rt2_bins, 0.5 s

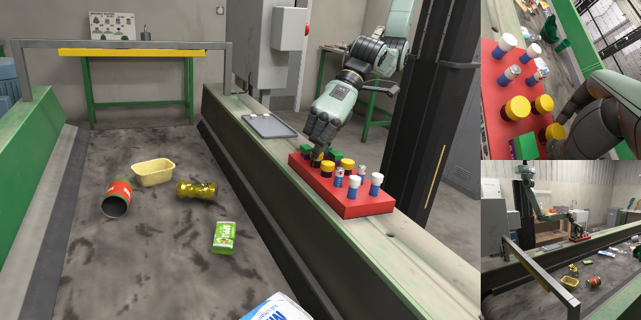R 568 375 273, 20 -15 -97, 77 64 6, 14, tips 20 33 148, 20 79 150, 8 54 78, -14 50 70. Base. Camera 997 1055 590, -29 -86 -41, -95 30 5

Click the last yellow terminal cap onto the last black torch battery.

0 128 128 124 128 128 128 255 127 125 128 127 131 129 128 128 129 128 128 128 128 128 128
